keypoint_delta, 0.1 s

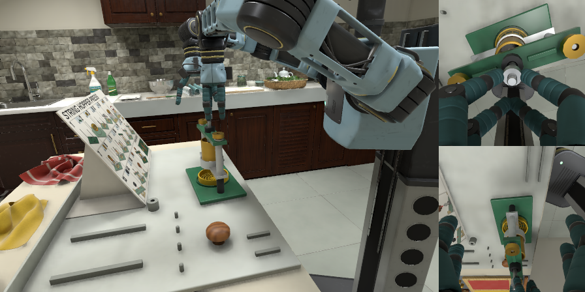R -78 136 853, 5 97 -25, 98 0 21, 112, tips 18 -66 131, 19 66 131, -19 66 131, -19 -66 131. L -17 152 682, 0 100 0, 5 0 100, 14, tips 19 15 131, 19 -15 131, -19 -7 131, -19 4 131. Base. Camera 377, -1 34 94, 100 4 0

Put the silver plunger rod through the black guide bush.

R500500500500500500500500500t500500500i500500500m500500500r500500500 L500503499499500487500500515t500488495i500520491m500518491r500482490
